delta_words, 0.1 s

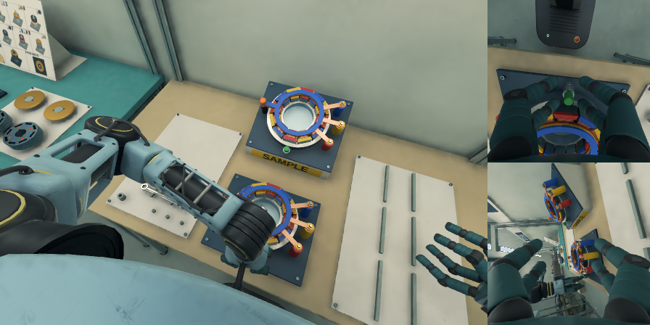R 383 465 111, -54 26 80, 15 97 -22, 69, tips 19 -43 131, 19 43 131, -19 42 131, -19 -42 131. L 6 575 109, 0 100 0, -96 0 27, 26, tips 19 21 131, 19 -21 131, -19 -21 131, -19 21 131. Base. Camera 1530, 0 83 55, 100 0 0

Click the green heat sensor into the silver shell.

R right 0 open 1t500500500r500500500 L left 1 up 21 away 3 open 2t500501500i500499500m500499500r500502500 B500500500
